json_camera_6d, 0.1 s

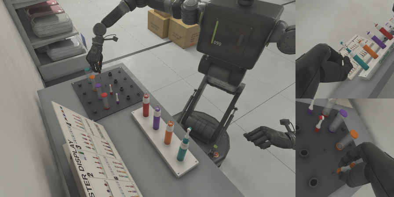R -287 -170 1098, -2 70 72, -30 68 -67, 6, tips 15 35 124, 24 57 126, 6 56 125, -10 42 56, -22 42 51. L 374 172 712, -80 49 35, 60 65 46, 0, tips 35 -65 102, 21 -42 64, 6 -40 64, -10 -38 59, -22 -37 55. Base. Camera 741, 2 -70 -72
{"right": {"position": [-0.287, -0.170, 1.098], "rotation": [0.955, 0.224, -0.196, -0.297, 0.680, -0.670], "gripper": 0.006, "thumb": [0.015, 0.035, 0.124], "index": [0.024, 0.057, 0.126], "middle": [0.006, 0.056, 0.125], "ring": [-0.010, 0.042, 0.056], "little": [-0.022, 0.042, 0.051]}, "left": {"position": [0.374, 0.172, 0.712], "rotation": [0.007, -0.577, 0.817, 0.602, 0.655, 0.457], "gripper": 0.000, "thumb": [0.035, -0.065, 0.102], "index": [0.021, -0.042, 0.064], "middle": [0.006, -0.040, 0.064], "ring": [-0.010, -0.038, 0.059], "little": [-0.022, -0.037, 0.055]}, "base": [0.000, 0.000, 0.000]}

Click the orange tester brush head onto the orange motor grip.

{"right": {"position": [-0.287, -0.188, 1.079], "rotation": [0.955, 0.223, -0.196, -0.297, 0.680, -0.671], "gripper": 0.000, "thumb": [0.016, 0.045, 0.121], "index": [0.022, 0.051, 0.124], "middle": [0.006, 0.052, 0.124], "ring": [-0.011, 0.042, 0.056], "little": [-0.022, 0.042, 0.051]}, "left": {"position": [0.374, 0.172, 0.712], "rotation": [0.007, -0.577, 0.816, 0.602, 0.654, 0.458], "gripper": 0.000, "thumb": [0.035, -0.065, 0.101], "index": [0.021, -0.042, 0.064], "middle": [0.006, -0.040, 0.064], "ring": [-0.010, -0.038, 0.059], "little": [-0.022, -0.037, 0.055]}, "base": [0.000, 0.000, 0.000]}
